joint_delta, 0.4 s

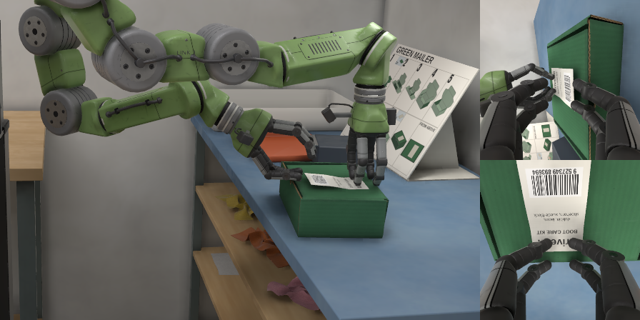R joints -18 35 44 19 39 -118 -30, 633 -15 90, 4 0 -100, 4 100 0, 22, tips 18 -18 146, 18 20 146, -18 22 147, -18 -21 147. L joints -37 -29 33 107 -8 -62 43, 506 -15 116, 86 -22 -46, -45 11 -89, 34, tips 18 25 146, 18 -25 146, -18 -25 146, -18 25 147. Torso joints 734. Base. Camera 162 -1470 531, 15 95 -27, 99 -14 5

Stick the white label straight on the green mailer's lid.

R500473509515491511494529t500482504i500511503m500504501r500495501 L441481484520397483617485t500490500i500510500m500510500r500489500 T499 B500500500
